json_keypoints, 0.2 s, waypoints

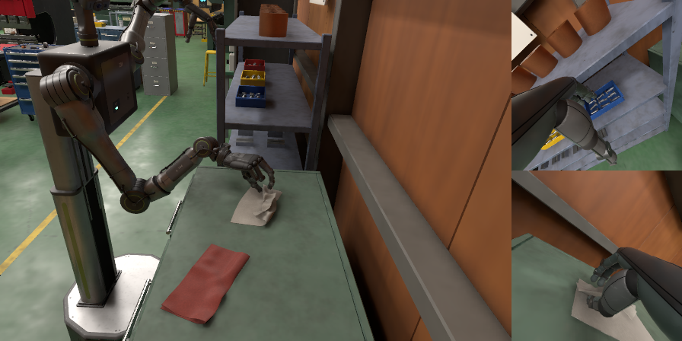R 718 -271 1111, 54 -20 -82, 77 -28 57, 29, tips 17 32 148, 28 80 149, 7 80 149, -12 48 78, -26 47 68. L 400 409 1497, 0 0 -100, -100 0 0, 114, tips 18 13 147, 25 -124 148, 5 -125 149, -15 -125 145, -33 -123 122. Camera 681 -1287 1707, 0 88 -47, 100 2 5
{"right": {"points": [653.2, -247.4, 1208.9, 698.9, -264.0, 1096.4, 737.0, -277.8, 1124.8], "thumb": [17.5, 32.5, 147.8], "index": [28.1, 79.7, 149.2], "middle": [7.1, 79.6, 149.5], "ring": [-11.6, 47.6, 78.2], "little": [-25.9, 47.2, 68.4]}, "left": {"points": [400.2, 409.4, 1617.0, 332.9, 409.4, 1497.1, 467.1, 409.2, 1496.9], "thumb": [17.9, 12.6, 147.0], "index": [25.1, -124.1, 148.4], "middle": [4.8, -124.5, 149.1], "ring": [-14.9, -125.2, 144.7], "little": [-33.4, -123.0, 122.4]}}

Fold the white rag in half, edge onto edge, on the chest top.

{"right": {"points": [653.6, -247.9, 1209.8, 698.4, -264.3, 1096.8, 737.4, -278.3, 1125.6], "thumb": [17.4, 31.5, 147.6], "index": [28.0, 79.9, 149.2], "middle": [7.1, 79.6, 149.3], "ring": [-11.7, 47.7, 79.1], "little": [-25.3, 47.2, 70.0]}, "left": {"points": [400.1, 409.2, 1617.0, 333.0, 409.4, 1497.0, 467.2, 409.1, 1496.9]}}
